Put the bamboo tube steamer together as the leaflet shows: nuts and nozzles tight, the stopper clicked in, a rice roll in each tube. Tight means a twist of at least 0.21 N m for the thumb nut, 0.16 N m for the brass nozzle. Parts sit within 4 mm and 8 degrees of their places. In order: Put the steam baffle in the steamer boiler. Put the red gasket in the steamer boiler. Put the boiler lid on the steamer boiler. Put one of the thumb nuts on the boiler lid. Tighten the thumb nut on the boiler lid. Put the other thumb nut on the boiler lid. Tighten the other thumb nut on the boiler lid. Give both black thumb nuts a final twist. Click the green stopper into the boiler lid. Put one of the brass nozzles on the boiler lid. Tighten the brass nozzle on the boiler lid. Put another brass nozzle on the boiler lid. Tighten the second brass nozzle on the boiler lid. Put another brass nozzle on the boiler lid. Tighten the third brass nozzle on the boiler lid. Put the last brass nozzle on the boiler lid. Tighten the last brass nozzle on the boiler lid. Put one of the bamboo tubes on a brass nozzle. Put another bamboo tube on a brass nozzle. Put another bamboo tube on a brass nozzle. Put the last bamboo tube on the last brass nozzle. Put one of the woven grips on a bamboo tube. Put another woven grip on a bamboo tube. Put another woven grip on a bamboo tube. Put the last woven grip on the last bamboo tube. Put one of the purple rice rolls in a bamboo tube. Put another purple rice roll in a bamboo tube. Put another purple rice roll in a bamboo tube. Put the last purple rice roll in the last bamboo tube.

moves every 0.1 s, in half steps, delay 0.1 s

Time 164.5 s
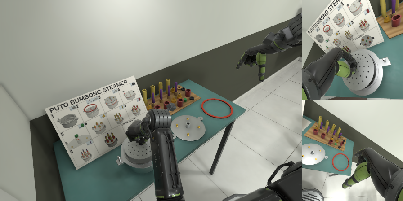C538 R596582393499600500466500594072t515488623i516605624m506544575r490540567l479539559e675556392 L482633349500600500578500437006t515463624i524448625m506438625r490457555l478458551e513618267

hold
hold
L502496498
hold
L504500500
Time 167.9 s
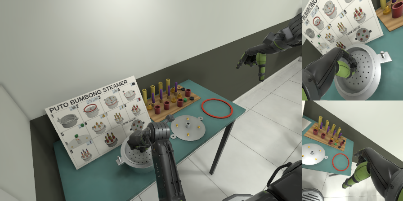C538 R596582393499600500466500594072t515488623i516605624m506544575r490540567l479539559e675556392 L481647350500600500578500437006t515464624i524448625m507438625r490457555l478458551e517626265

Lt500488496i499500500m499511495
Lt500495499m500505498
Lt500501500i500499500m500499500
Lt500503500i501497500m500497500
L502498500t500504500i501495500m500496500
Lt500513500i501484500m500487500r500501504l500501503
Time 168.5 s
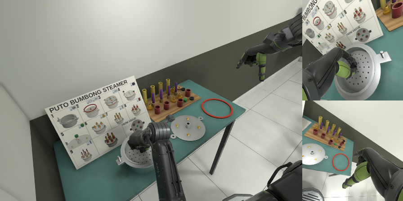C538 R596582393499600500466500594072t515488623i516605624m506544575r490540567l479539559e676556392 L482647350500600500578500437010t515466624i524446625m507436625r490457555l478458551e517626265

Li500483500m500490500
Lt500508500m500496500r500502507l501502506
Lt500503500r500501504l500501504
Ll500500503
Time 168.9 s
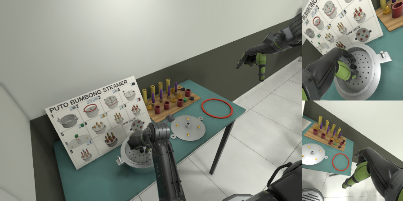C538 R596582393499600500466500594072t515488623i516605624m506544575r490540567l479539559e675556392 L482647350500600500578500437035t515478624i524429625m507426625r490459560l478460554e517626265

Lr500500502l500500502
hold
Lr500500502
Lr500500502l500500501
Ll501501502
hold
Lr500500501
hold
